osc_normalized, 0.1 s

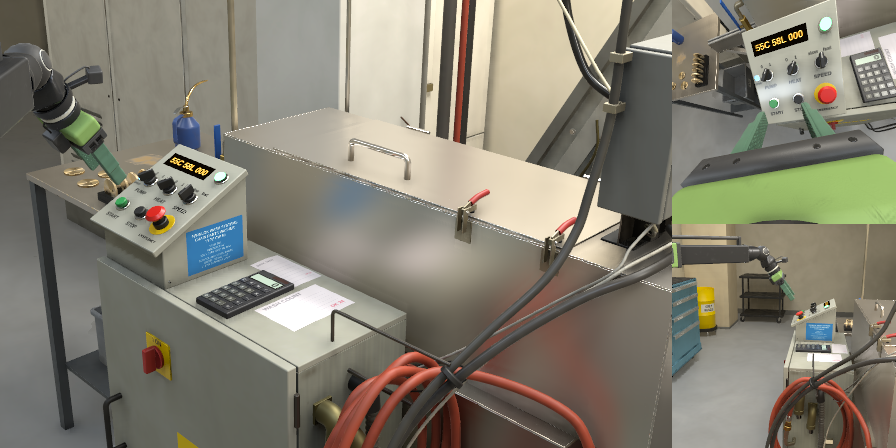R 93 959 1173, 27 52 -81, 76 -63 -15, 59. Camera 502 -502 1687, 0 92 -39, 100 1 1

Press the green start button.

[0.000, -0.064, -0.002, 0.007, 0.000, 0.003, -0.81]
